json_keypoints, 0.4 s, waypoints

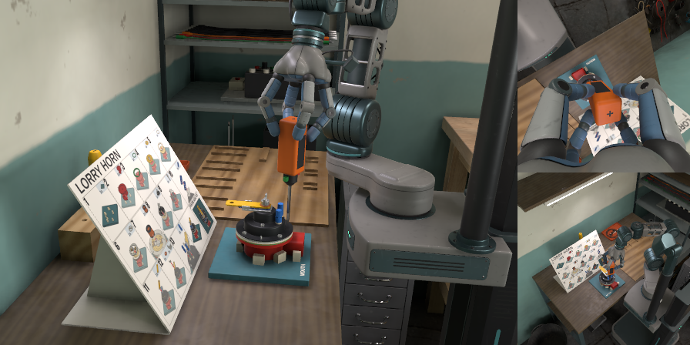R 306 167 291, 10 29 -95, 95 27 18, 49, tips 0 -34 157, 34 0 157, 0 34 157, -35 0 157. Base. Camera 260 1147 582, 11 -93 -36, -99 -12 2
{"arm": {"points": [294.1, 132.0, 404.9, 273.4, 158.0, 284.5, 338.6, 176.7, 297.1], "thumb": [0.0, -33.7, 156.6], "index": [34.5, 0.0, 156.8], "middle": [0.0, 34.3, 156.8], "ring": [-34.6, 0.0, 156.8]}, "base": [0.0, 0.0, 0.000]}

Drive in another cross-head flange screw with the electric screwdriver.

{"arm": {"points": [304.8, 86.9, 405.3, 291.9, 115.0, 286.3, 343.8, 127.5, 296.0], "thumb": [0.0, -5.5, 143.3], "index": [-11.6, 1.0, 126.9], "middle": [-2.0, -12.5, 124.9], "ring": [12.2, 1.0, 126.0]}, "base": [0.6, 0.0, 0.001]}
